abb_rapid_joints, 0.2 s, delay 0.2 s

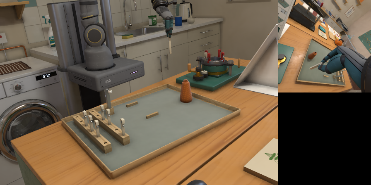R joints -53 -8 -13 121 -44 61 92, 391 143 1103, 2 0 -100, 85 -53 2, 2, tips 13 29 104, 13 48 106, 6 38 54. Torso joints 589. Base. Camera 1102 -629 1264, -72 59 -36, 66 75 -9
MoveAbsJ [-52.8,-8.4,-12.7,120.6,-43.8,61.4,91.8], vmax, fine, tool0;
g_MoveTo 1.9;
Set_thumb [12.7,28.6,104.5];
Set_index [13.4,48.5,105.8];
Set_middle [5.5,37.7,54.0];
Set_torso [589.2];
Set_base [0.0,0.0,0.0];

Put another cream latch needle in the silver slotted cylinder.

MoveAbsJ [-56.5,-0.5,-10.2,112.7,-38.6,44.6,67.3], vmax, fine, tool0;
g_MoveTo 0.0;
Set_thumb [13.6,36.2,102.4];
Set_index [14.6,40.6,103.5];
Set_middle [5.5,37.2,53.5];
Set_base [0.1,0.1,0.0];
